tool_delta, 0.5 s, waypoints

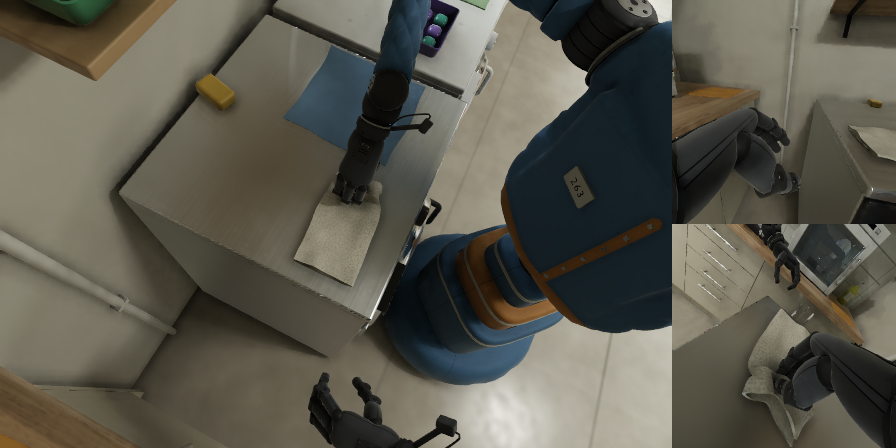R 114 748 395, -2 100 -3, -42 -3 -91, 0, tips 18 44 119, 25 60 124, 6 59 123, -13 56 121. L 79 743 19, -17 69 71, 97 22 1, 42, tips 17 -17 123, 26 -76 125, 6 -76 124, -15 -76 121. Camera 1618, 9 92 39, 100 -9 0

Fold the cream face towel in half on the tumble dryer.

R499501490501500500500t503521490i499482493m500492497r500498500 L500500500500500500501t500500500i500500500m500500500r500500500
